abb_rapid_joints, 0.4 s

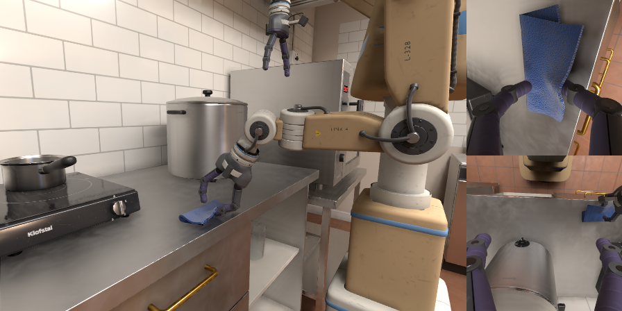R joints 126 -12 -99 73 -84 39 85, 347 0 1296, 0 0 -100, 0 100 0, 126, tips 0 -74 146, 0 74 147. L joints -13 -8 -4 109 23 -61 -18, 381 267 936, 54 5 -84, -83 -11 -55, 31, tips 0 25 146, 0 -23 147. Torso joints 711. Camera -11 733 1159, 57 -81 -16, -82 -58 1
T_ROB_R: MoveAbsJ [126.4,-12.5,-99.4,73.4,-84.1,38.9,84.8], vmax, fine, tool0;
T_ROB_R: g_MoveTo 126.1;
T_ROB_R: Set_thumb [0.0,-74.4,146.1];
T_ROB_R: Set_index [0.0,73.6,146.7];
T_ROB_L: MoveAbsJ [-12.7,-8.5,-3.7,108.7,23.3,-60.6,-17.8], vmax, fine, tool0;
T_ROB_L: g_MoveTo 31.2;
T_ROB_L: Set_thumb [0.0,24.5,146.2];
T_ROB_L: Set_index [0.0,-23.2,146.7];
Set_torso [710.7];

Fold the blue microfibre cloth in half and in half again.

T_ROB_R: MoveAbsJ [126.4,-12.5,-99.5,73.3,-84.1,39.0,84.8], vmax, fine, tool0;
T_ROB_L: MoveAbsJ [-17.6,-7.8,-6.1,115.0,26.4,-61.8,-19.7], vmax, fine, tool0;
T_ROB_L: g_MoveTo 32.1;
T_ROB_L: Set_thumb [0.0,22.7,146.3];
T_ROB_L: Set_index [0.0,-22.8,146.7];
